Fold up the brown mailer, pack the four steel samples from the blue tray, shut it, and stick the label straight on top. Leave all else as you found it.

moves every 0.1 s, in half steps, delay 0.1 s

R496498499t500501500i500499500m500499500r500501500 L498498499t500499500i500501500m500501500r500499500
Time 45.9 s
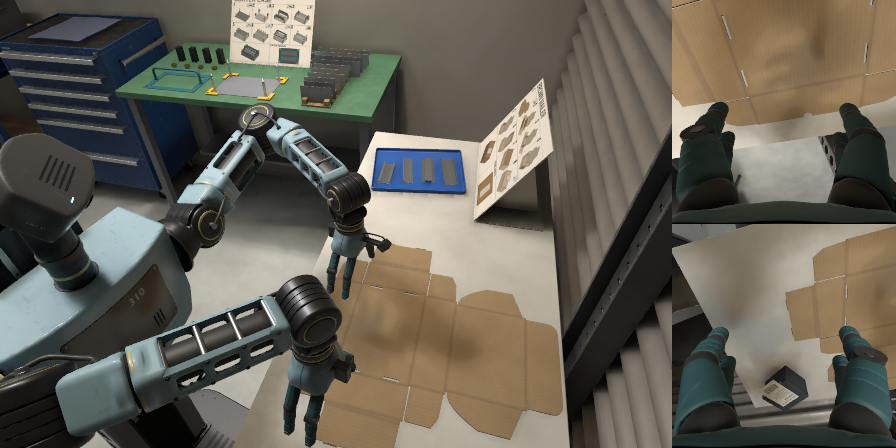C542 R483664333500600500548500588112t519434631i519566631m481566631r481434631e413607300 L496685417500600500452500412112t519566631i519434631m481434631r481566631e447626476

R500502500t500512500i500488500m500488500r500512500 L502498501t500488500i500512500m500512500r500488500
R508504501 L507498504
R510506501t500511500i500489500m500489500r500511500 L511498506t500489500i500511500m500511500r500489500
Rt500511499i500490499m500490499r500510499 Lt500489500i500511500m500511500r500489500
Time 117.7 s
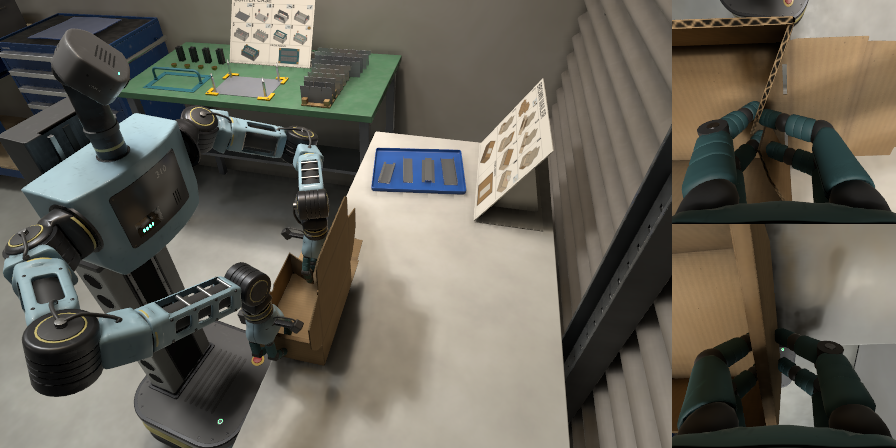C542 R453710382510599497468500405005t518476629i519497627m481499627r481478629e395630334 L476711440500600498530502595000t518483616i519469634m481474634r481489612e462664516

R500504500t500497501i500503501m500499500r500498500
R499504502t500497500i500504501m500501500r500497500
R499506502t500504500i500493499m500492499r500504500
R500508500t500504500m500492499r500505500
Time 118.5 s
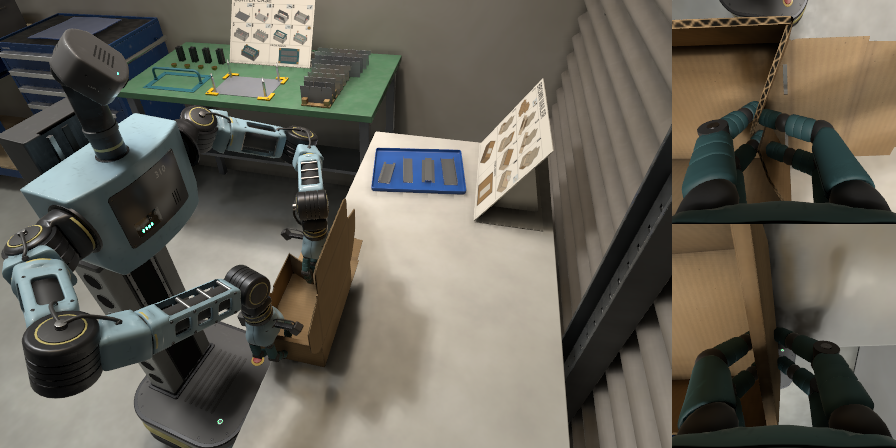C542 R453711381510599497468500405006t518474630i519496629m481498629r481476630e395630334 L475711440500600499530501595000t518483615i519469634m481474634r481489612e462664516

R499514502
R499514504r500502500
R499512504m500496498
R499510504
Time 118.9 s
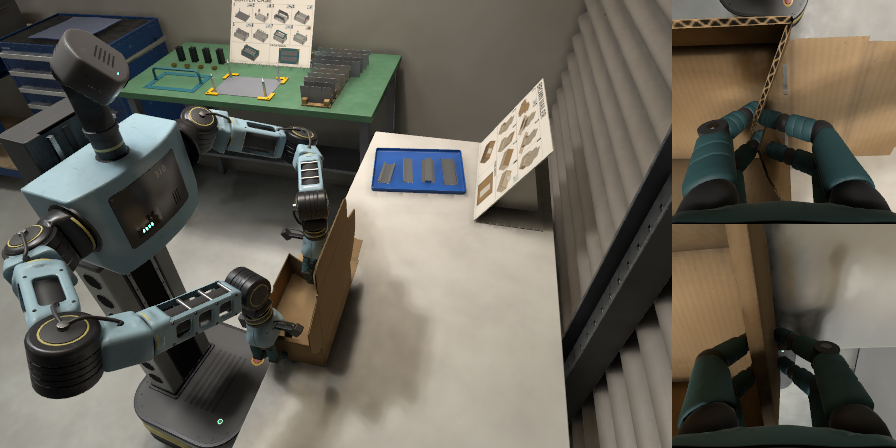C542 R453713381510599497468500405006t518474630i519496629m481498629r481476630e395631334 L475711440500600499530501595000t518483615i519469634m481474634r481489612e462664516

hold
Ri500498500
Rt500501500
Rr500501500
Ri500498499
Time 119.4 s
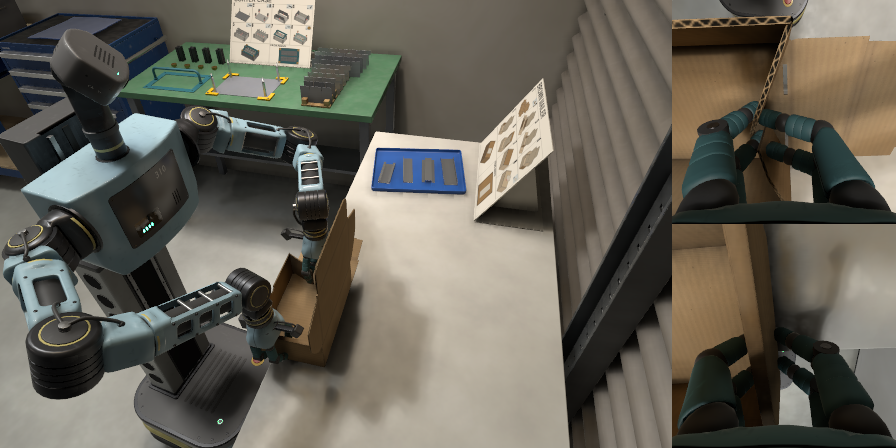C542 R452713381510599497468500405007t518474630i519497629m481498629r481476630e395631334 L475711440500600499530501595000t518483615i519469634m481474634r481489612e462664516

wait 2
R501504504t500501500i500499499m500498499r500501500e505492504
R502502507t500501500i500500501m500501500r500501500e508492507
R501502509t500498500i500502500m500502500r500498500e508494507
R501500511t500495500i500504500m500504500r500495500e505498504
R501500509t500489500i500515500m500515500r500489500e505502504
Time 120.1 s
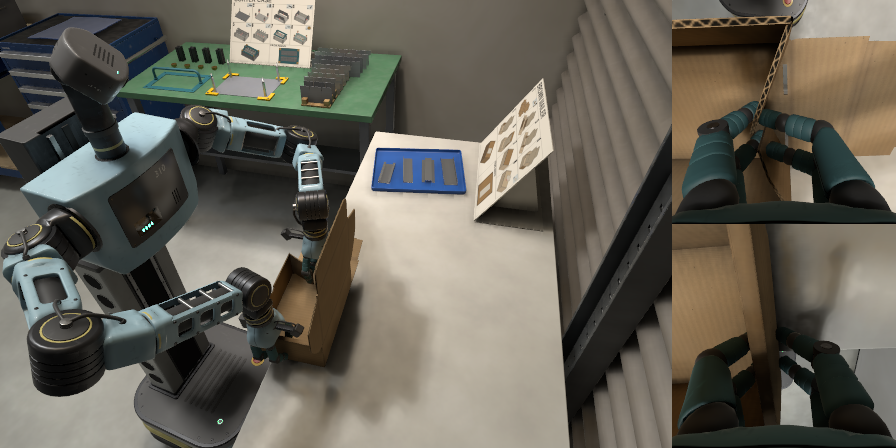C542 R453713382510599497468500405010t518473630i519500630m481502630r481475630e396630335 L475711440500600499530501595000t518483615i519469634m481474634r481489612e462664516

R501500509t500489500i500531499m500529499r500488500
R502500507t500493500i500532498m500529499r500490500
R501498509497500501500t500501501i500518500m500516501r500493501
R509500519489494513500t500505501i500505501m500505501r500497501
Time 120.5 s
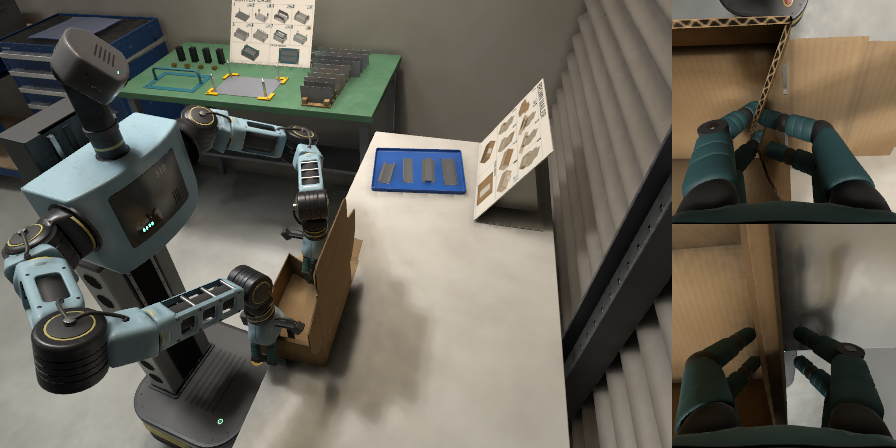C542 R453713383510599497468500405045t518462630i519523630m481524630r481464630e397630335 L475711440500600499530501595000t518483615i519469634m481474634r481489612e462664516

R515504532481488526500t500507500i500490500m500491500r500510500
R515514532481488528500t500519496i500471491m500471491r500533493
R510522522t500529490i500457477m500456477r500549480
R503522509t500521493i500468483m500468483r500535485
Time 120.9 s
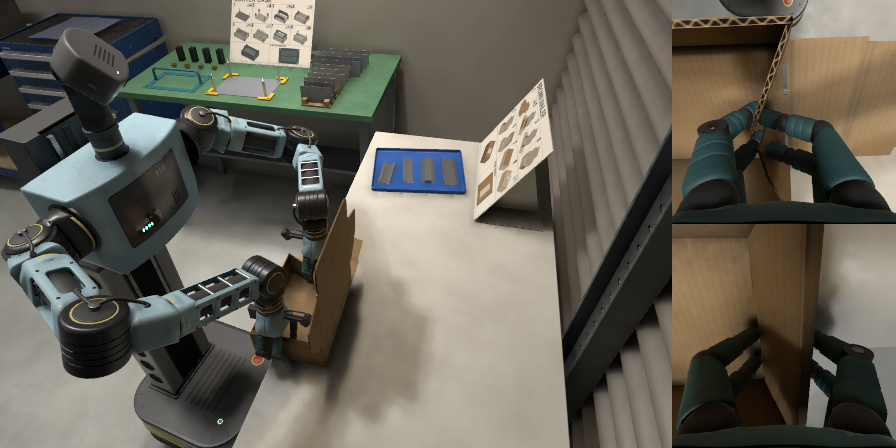C542 R455714387500599490473490404034t518471630i519521630m481521630r481471631e404630342 L475711440500600499530501595000t518483615i519469634m481474634r481489612e462664516

R501516509499498502500t500490503i500514504m500514503r500486504
Rt500481508i500521507m500521506r500475508
R501510511t500482506i500524506m500524506r500472508
Ri500513502m500513502r500477504
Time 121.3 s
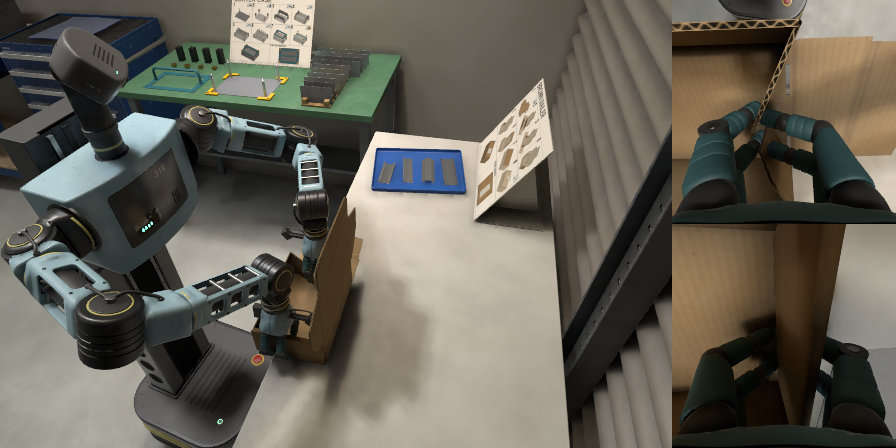C542 R455715387497599487474486404024t518481628i519521630m481521629r481482628e407632345 L476711441500600499530501595000t518484616i519469634m481475634r481490612e462664516

Rt501489502i500502500m500502500r500479503
Rt501490502i500496499m500496499r500479502
Rt501490502i500495499r500479502
Rt500490502
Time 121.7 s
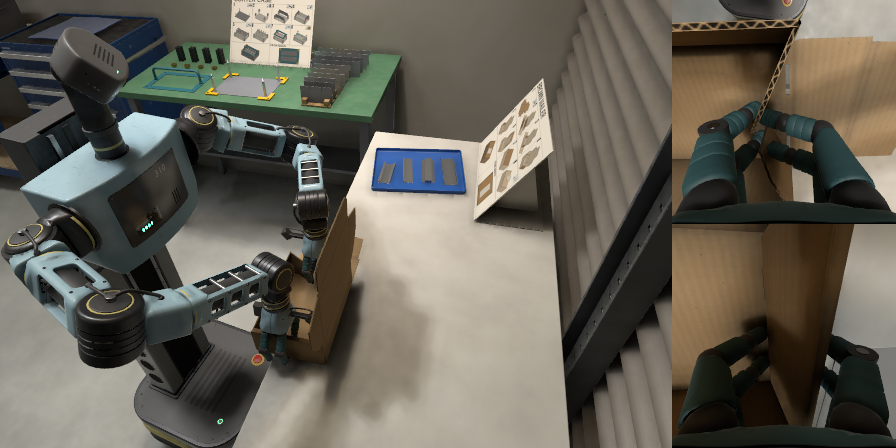C542 R455715388497599487474487404040t519475630i519532632m481532631r481475630e407631345 L476711441500600499530501595000t518484616i519469634m481475634r481490612e462664516

Rt500490502m500498500r500481502
R501510503t500490502
R505498506499500497500r500483502
R506488506500502494500t500491501
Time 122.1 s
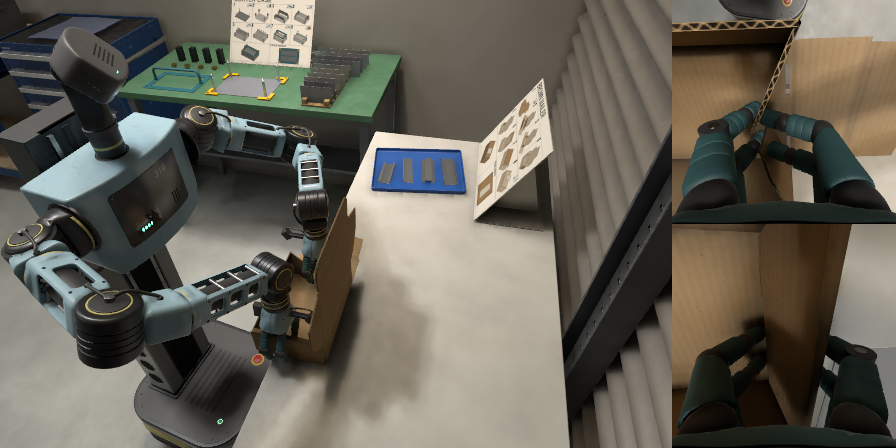C542 R455714388497599488475487404041t519472631i519529631m481528631r481470631e407631345 L476711441500600499530501595000t518484616i519469634m481475634r481490612e462664516

R503478497502504482500
R498472485506506468500t500501500r500494501
R496466474509508459500t500505499r500510499
R494470473509508457500t500509499r500515499
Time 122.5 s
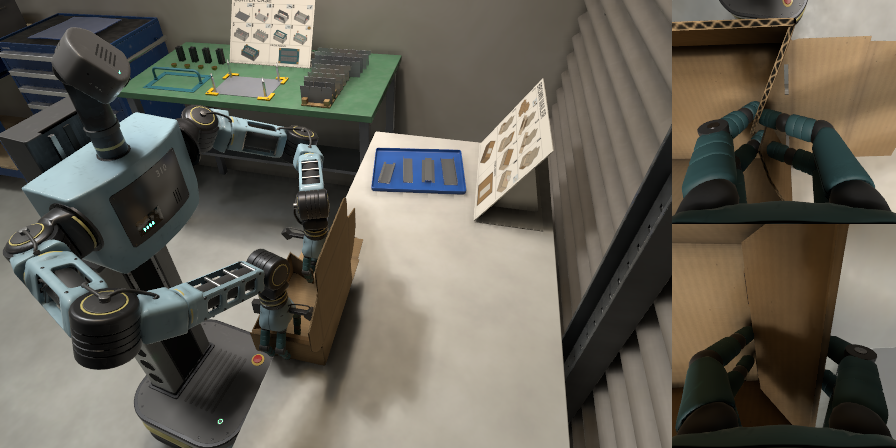C542 R456711387507599489472491404051t519461632i519529631m481528631r481456633e402629340 L476711441500600498530502595000t518483615i519469634m481475634r481489612e462664516

R495478482508506469500t500510498r500514498
Rt500507499r500511498
Rt500505499r500509498
Rt500504500r500509499
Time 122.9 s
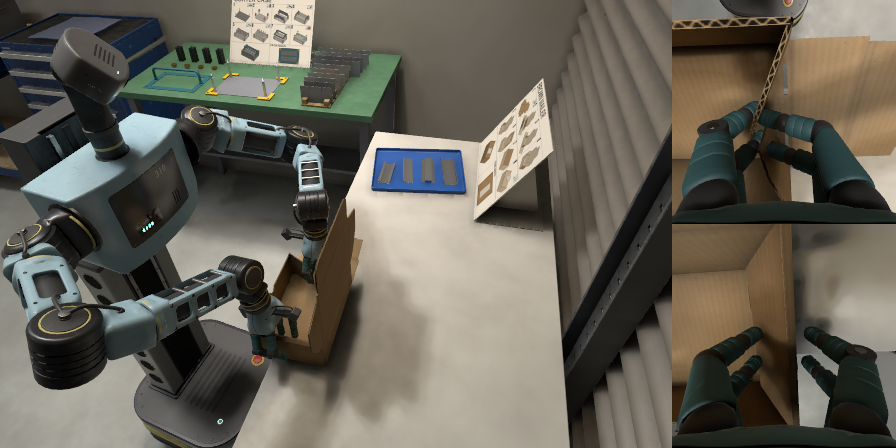C542 R456708385523597492468500405041t519471631i519529631m481528631r481467632e396627335 L476711440500600499530501595000t518483615i519469634m481474634r481489612e462664516

R499500497r500508499
Rr500508499
Rt500497500i500497500m500497500r500499500
Rt500485499i500491500m500489500r500501500
